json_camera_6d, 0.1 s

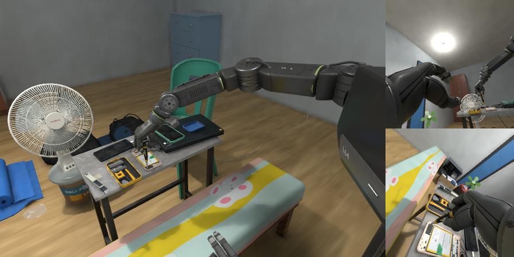R -174 79 872, -5 85 53, -90 19 -39, 5, tips 13 31 104, 20 48 105, 4 49 104, -8 36 46, -19 35 42. L 60 262 529, -43 -28 86, 43 77 47, 41, tips 12 -13 105, 20 -66 106, 5 -66 105, -8 -34 55, -18 -33 50. Camera 602, 0 -87 -50
{"right": {"position": [-0.174, 0.079, 0.872], "rotation": [0.429, 0.499, -0.753, -0.902, 0.190, -0.388], "gripper": 0.005, "thumb": [0.013, 0.031, 0.104], "index": [0.020, 0.048, 0.105], "middle": [0.004, 0.049, 0.104], "ring": [-0.008, 0.036, 0.046], "little": [-0.019, 0.035, 0.042]}, "left": {"position": [0.060, 0.262, 0.529], "rotation": [0.795, -0.569, 0.208, 0.431, 0.772, 0.467], "gripper": 0.041, "thumb": [0.012, -0.013, 0.105], "index": [0.020, -0.066, 0.106], "middle": [0.005, -0.066, 0.105], "ring": [-0.008, -0.034, 0.055], "little": [-0.018, -0.033, 0.050]}}

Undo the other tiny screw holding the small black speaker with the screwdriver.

{"right": {"position": [-0.173, 0.079, 0.873], "rotation": [0.729, 0.380, -0.569, -0.681, 0.325, -0.656], "gripper": 0.000, "thumb": [0.014, 0.048, 0.097], "index": [0.018, 0.039, 0.101], "middle": [0.005, 0.040, 0.100], "ring": [-0.008, 0.035, 0.047], "little": [-0.018, 0.035, 0.042]}, "left": {"position": [0.060, 0.262, 0.530], "rotation": [0.795, -0.569, 0.209, 0.431, 0.773, 0.466], "gripper": 0.041, "thumb": [0.012, -0.013, 0.105], "index": [0.020, -0.066, 0.106], "middle": [0.005, -0.066, 0.105], "ring": [-0.008, -0.034, 0.055], "little": [-0.018, -0.033, 0.049]}}
